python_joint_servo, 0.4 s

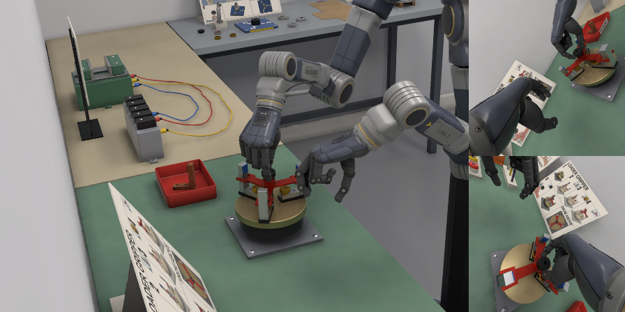R joints -18 37 -23 81 20 -78 -7, 496 112 1008, 0 0 -100, 64 77 0, 11, tips 5 28 124, 24 64 126, 6 45 70, -10 41 62, -21 41 56. L joints 82 11 -52 120 39 -85 -43, 431 297 1041, 25 6 -97, -89 42 -20, 46, tips 15 -16 125, 24 -77 125, 6 -77 125, -10 -40 66, -21 -39 59. Torso joints 704. Base. Camera 785 1346 1673, -15 -88 -44, -97 21 -8
right.servo_j([-0.307, 0.647, -0.396, 1.405, 0.344, -1.361, -0.130])
right.gripper.move(0.011)
right.move_thumb(0.005, 0.028, 0.124)
right.move_index(0.024, 0.064, 0.126)
right.move_middle(0.006, 0.045, 0.070)
right.move_ring(-0.010, 0.041, 0.062)
right.move_little(-0.021, 0.041, 0.056)
left.servo_j([1.425, 0.186, -0.910, 2.101, 0.685, -1.485, -0.747])
left.gripper.move(0.046)
left.move_thumb(0.015, -0.016, 0.125)
left.move_index(0.024, -0.077, 0.125)
left.move_middle(0.006, -0.077, 0.125)
left.move_ring(-0.010, -0.040, 0.066)
left.move_little(-0.021, -0.039, 0.059)
torso.move(0.704)
base.move(0.000, 0.000, 0.000)

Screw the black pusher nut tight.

right.servo_j([-0.307, 0.646, -0.397, 1.407, 0.342, -1.362, -0.128])
right.gripper.move(0.000)
right.move_thumb(0.018, 0.037, 0.122)
right.move_index(0.017, 0.057, 0.123)
right.move_middle(0.006, 0.045, 0.069)
left.servo_j([1.426, 0.185, -0.910, 2.102, 0.686, -1.486, -0.749])
left.gripper.move(0.047)
left.move_thumb(0.015, -0.017, 0.125)
left.move_index(0.023, -0.078, 0.126)
left.move_ring(-0.010, -0.041, 0.065)
